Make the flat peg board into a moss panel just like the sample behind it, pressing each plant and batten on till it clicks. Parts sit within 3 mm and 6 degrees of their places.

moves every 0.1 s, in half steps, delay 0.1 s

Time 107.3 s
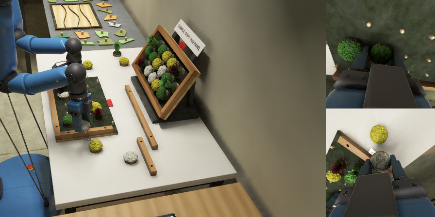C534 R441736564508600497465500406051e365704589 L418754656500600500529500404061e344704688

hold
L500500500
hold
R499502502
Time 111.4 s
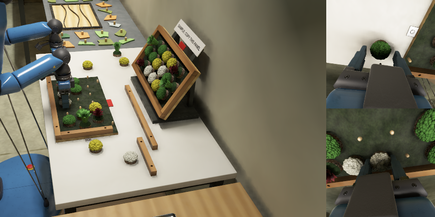C534 R410752628500600500530500405051e353701571 L387754703499600500530501405072e309699683

R497512501 L501514503
L502506501
hold
hold
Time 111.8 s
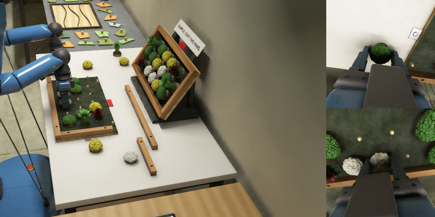C534 R410752628500600500530500405051e353701571 L387756703500600501530501405061e309699683

L500500500500500500478
hold
hold
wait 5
L501500503
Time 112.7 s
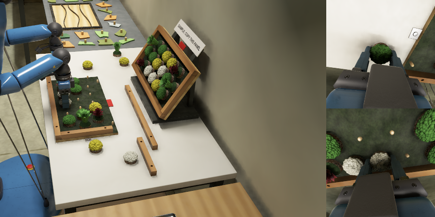C534 R410752628500600500530500405051e353701571 L387756703500600501530501405052e309699683

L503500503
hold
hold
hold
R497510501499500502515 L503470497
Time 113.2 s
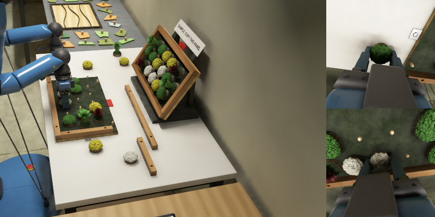C534 R410752628500600500530500405051e353701571 L387756704500600501530501405052e310699683

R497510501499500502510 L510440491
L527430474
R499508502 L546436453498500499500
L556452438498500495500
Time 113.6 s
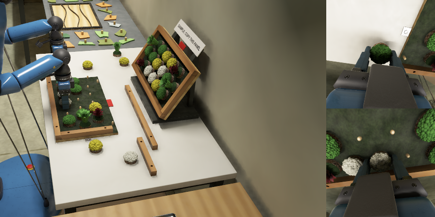C534 R409753628500600500530500405061e353701572 L391744699500600501530501405052e315701688

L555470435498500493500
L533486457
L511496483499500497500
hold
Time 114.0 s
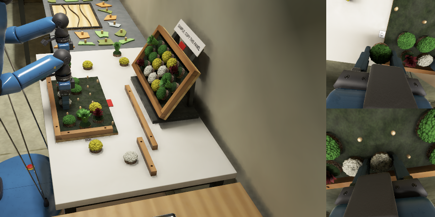C534 R410753628500600500530500405061e353701572 L400738689503600500530499405052e321703691

hold
R500466494 L520498480
R504434484501500498500 L544498459
R520426465505500493500 L559500441498502499500
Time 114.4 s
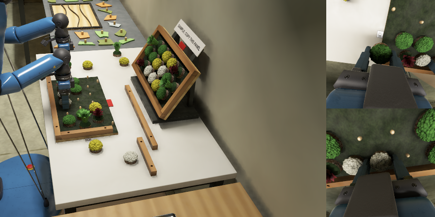C534 R410748627500600500530500405061e353701572 L403738686504600500530499405052e326703692

R538428446506500489511 L565500431
R547438428505502487500 L570496424
R554452416504502484500 L572494423499500502500
R559470407499500487500 L572496423
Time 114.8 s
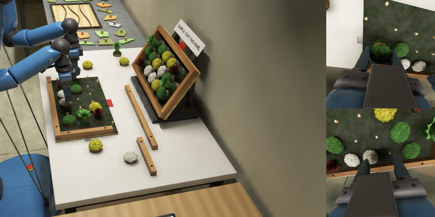C534 R418733614508600505530502405061e346700577 L418738670504600500529499404052e344704689

R561484401495500490500 L570500428499500504500
R561492401492500493500 L560514439498500506500
R559494402491500495500 L546526451500500504500
R561496401491502496500 L528534472501500503500
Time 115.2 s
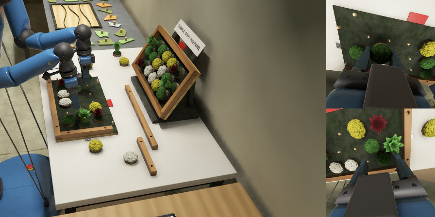C534 R431730593515599502530498405072e350702587 L432740656500600500530500404052e360701682

R562500399490502498500 L511536489
R560506403491500501500 L501532496
R558512409494500504500 L501526498
R554526414498500512500 L500518500
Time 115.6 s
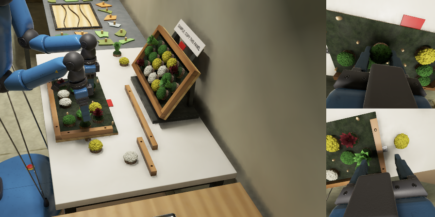C534 R444731572515599498530493405072e366704589 L434747653500600500530501404052e361701682

R548544424500500517500 L500512500
R533550448504500519500 L500510500
R514544473504500517500 L501510498
R504526491 L500508500
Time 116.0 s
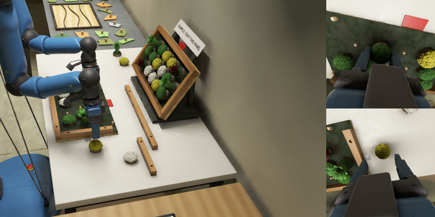C534 R453740559502600500530499405072e380703584 L435750652500600500530500404052e360701682

R499508497499500502500 L499504502
L499504502
L499506502
hold
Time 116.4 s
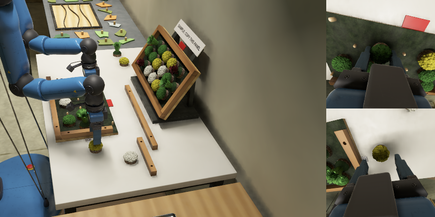C534 R453742558500600500530500405072e381703584 L435751653500600500530500404052e360701682

L500502500
hold
hold
R500528500 L500502500
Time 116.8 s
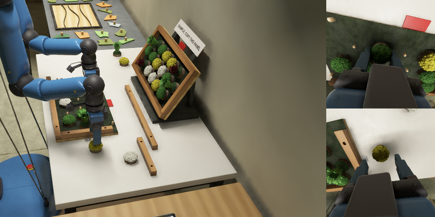C534 R453742558500600500530500405072e381703584 L435752653500600500530500404052e360701682

R499554497 L500506500
R500556496 L500510500
R503544497500502500489 L500510500
R502530501 L499508502
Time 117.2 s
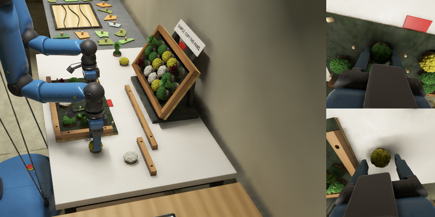C534 R453752558500600500530500405072e379703584 L435753653500600500530500404052e360701682

R502516501 L499508502
R500508500
hold
hold
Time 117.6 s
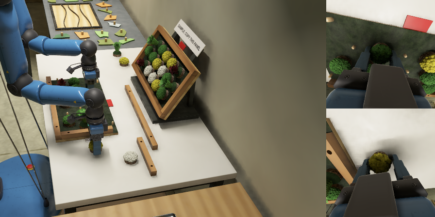C534 R453755558500600500529500404061e379703584 L435753653500600500530500404052e360701682

R502498501500500500478
hold
R502500501
hold
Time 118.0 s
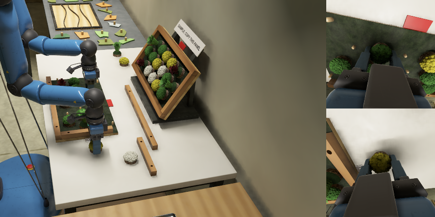C534 R453755558500600500529500404051e379704584 L435753653500600500530500404052e360701682

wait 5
R502500501
hold
hold
R502468501 L499506502500500500515
R500436500499500497500 L499504502500500500509
R497420507497500492500
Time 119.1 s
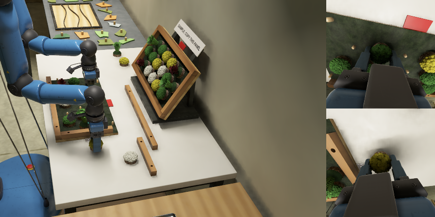C534 R454748558501600500529499404051e379704584 L435753653500600500530501404057e360701682

R490414520495500485500 L499502502
R475426538496500483500
R464444550498500484500
R474470535
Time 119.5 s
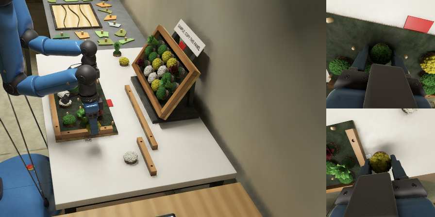C534 R449733565513599496529493405051e371704588 L435754653500600500530500404061e360701682

R491492514499498497500
hold
R503502499
hold
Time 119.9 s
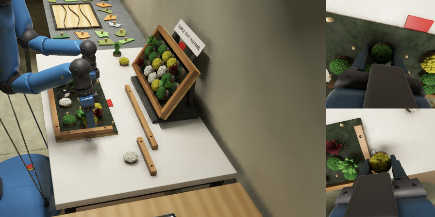C534 R448732566514599496530492405051e369704588 L435754653500600500530500404061e360701682

hold
hold
R497498501 L497498501
R498500499 L498500499
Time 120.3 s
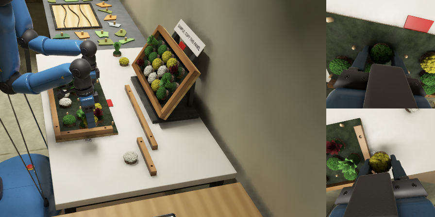C534 R448731566514599496530492405051e369704588 L434753653500600500530500404061e360701682

hold
hold
hold
R486488520501500498500 L498466506
R470480544 L494434517500500500511
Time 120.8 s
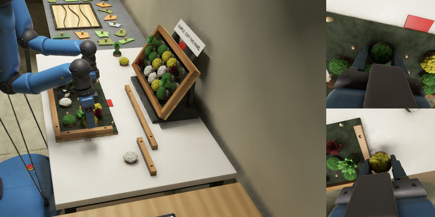C534 R447731567514599496530492405051e367704588 L434753653500600500530501404061e360701682

R454484566501500498500 L488430543499500497500
R443494581503500499500 L484440571498500495500
R437500585504500500500 L482452592499500491500
R438500583506500502500 L482468602499500491500
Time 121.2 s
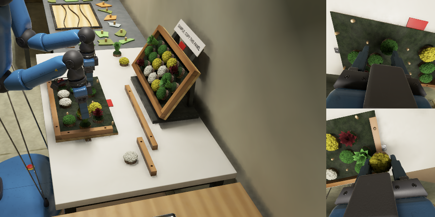C534 R437729582515599496529492405051e353702588 L432738664503600499530498404071e354702687

R440506580507500505500 L483482607500500494500
R442516579507500509500 L480494608503500497500
R444530579506500513500 L481500606
R446542576505500515500 L485500608504500500500
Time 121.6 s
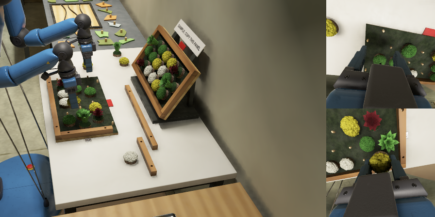C534 R424731600511599500529497404051e344700581 L428735687508600499529497404072e347704691

R458552561502500516500 L484502609
R472556541499500515500 L484504609504500501500
R486550520499500508500 L485514608505500504500
R497540507 L483526601504498506500
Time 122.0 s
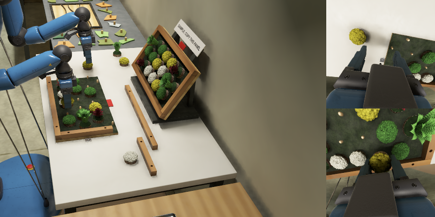C534 R416742611501600500530499404051e345700576 L424735711507600501529498404072e347704693

R499528502 L486536572501498509500
R500518500 L489538541498500512500
R501512498 L494526517
R501510498 L499508504500500504500
